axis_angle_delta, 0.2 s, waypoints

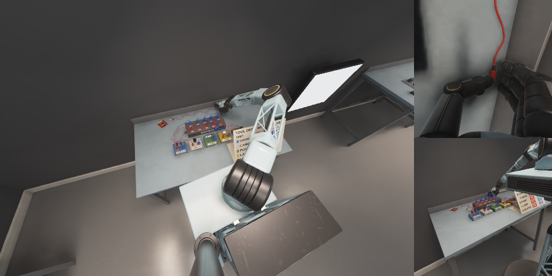R 872 -339 858, 54 6 -84, 84 -2 54, 13, tips 0 10 163, 30 46 178, 0 47 178, -30 47 178. Camera 3 176 1912, 49 -21 -85, -40 -92 0

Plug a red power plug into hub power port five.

position: 0.1 0.2 -0.2; gripper: 1.4; thumb: 0.0 0.0 0.0; index: 0.0 0.0 0.0; middle: 0.0 0.0 0.0; ring: 0.0 -0.1 0.0
